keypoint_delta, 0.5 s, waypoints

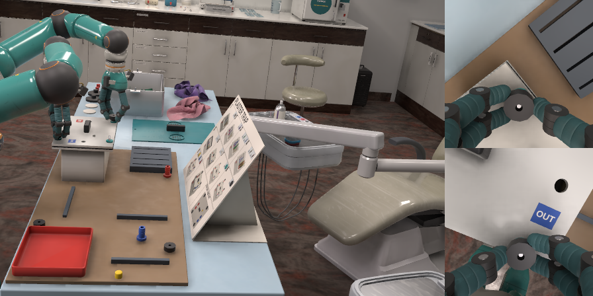R -409 567 1445, 0 100 0, 56 0 -83, 16, tips 0 -17 144, 12 16 146, -12 16 146. L -287 568 1628, -1 100 1, 83 2 -56, 17, tips 0 19 145, 12 -15 147, -12 -14 146. Base. Camera 720, 4 37 93, 99 -10 0

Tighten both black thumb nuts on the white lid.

R502500501530500487470500511t500527486i500480491m500477490 L498500499471500497534501499t500472485i500526488m500522489 B500500500
